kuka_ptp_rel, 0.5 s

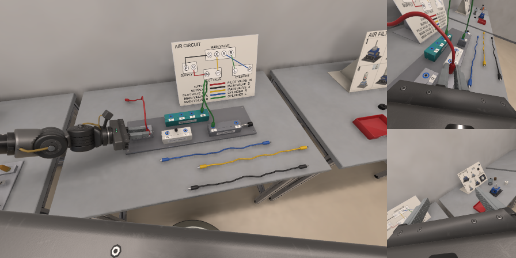R joints 28 139 -40 144 0 -37 -46, 422 -534 503, 94 -29 -21, -30 -95 -5, 110. L joints 67 66 -112 114 9 6 -121, 481 226 113, 46 -80 -39, -87 -50 0, 13. Torso joints 789. Base. Head 5 54. Camera 123 6 655, 58 5 -81, 8 -100 0

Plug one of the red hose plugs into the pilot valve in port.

R: PTP_REL {A1 0.06, A2 0.05, A3 -0.03, A4 0.04, A5 0.01, A6 0.01, A7 0.00}
L: PTP_REL {A1 -1.89, A2 -8.72, A3 2.26, A4 -3.62, A5 1.07, A6 -4.92, A7 1.35}
L: GRIP(0.0)
